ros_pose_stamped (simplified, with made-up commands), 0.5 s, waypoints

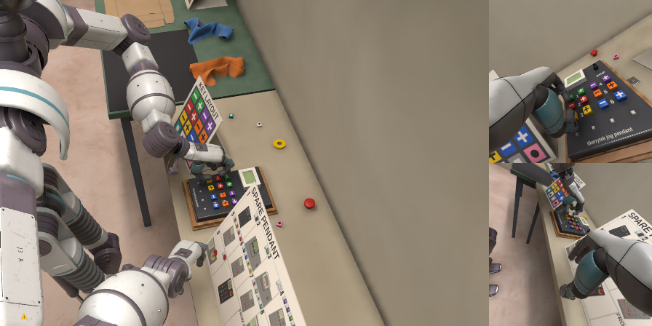R 310 -293 877, 4 5 -100, 58 81 6, 70, tips 21 13 153, 30 103 155, 6 104 155. L 460 65 832, 18 2 -98, -98 -9 -18, 11, tips 24 -37 133, 26 -81 136, 9 -54 93. Base. Camera 275 -1005 2094, 17 65 -74, 97 -24 1
right_pose: {position: {x: 0.3097, y: -0.2929, z: 0.8772}, orientation: {x: 0.304, y: 0.952, z: 0.030, w: 0.010}}
right_gripper: {position: 0.0699}
right_thumb: {thumb_x: 0.0213, thumb_y: 0.0131, thumb_z: 0.1533}
right_index: {index_x: 0.0298, index_y: 0.1033, index_z: 0.1549}
right_middle: {middle_x: 0.0058, middle_y: 0.1036, middle_z: 0.1545}
left_pose: {position: {x: 0.4603, y: 0.0655, z: 0.8317}, orientation: {x: -0.736, y: 0.671, z: -0.062, w: 0.067}}
left_gripper: {position: 0.0106}
left_thumb: {thumb_x: 0.0237, thumb_y: -0.0366, thumb_z: 0.1329}
left_index: {index_x: 0.0261, index_y: -0.0808, index_z: 0.1359}
left_middle: {middle_x: 0.0087, middle_y: -0.0543, middle_z: 0.0925}
base: {forward: 0.0000, left: 0.0000, turn_left: 0.000}

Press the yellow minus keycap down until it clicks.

right_pose: {position: {x: 0.3099, y: -0.2932, z: 0.8770}, orientation: {x: 0.304, y: 0.952, z: 0.030, w: 0.010}}
right_thumb: {thumb_x: 0.0214, thumb_y: 0.0128, thumb_z: 0.1533}
right_index: {index_x: 0.0298, index_y: 0.1035, index_z: 0.1549}
right_middle: {middle_x: 0.0058, middle_y: 0.1040, middle_z: 0.1545}
left_pose: {position: {x: 0.4600, y: 0.0662, z: 0.8216}, orientation: {x: -0.736, y: 0.670, z: -0.063, w: 0.067}}
left_gripper: {position: 0.0109}
left_thumb: {thumb_x: 0.0250, thumb_y: -0.0353, thumb_z: 0.1340}
left_index: {index_x: 0.0261, index_y: -0.0798, index_z: 0.1349}
left_middle: {middle_x: 0.0087, middle_y: -0.0543, middle_z: 0.0929}
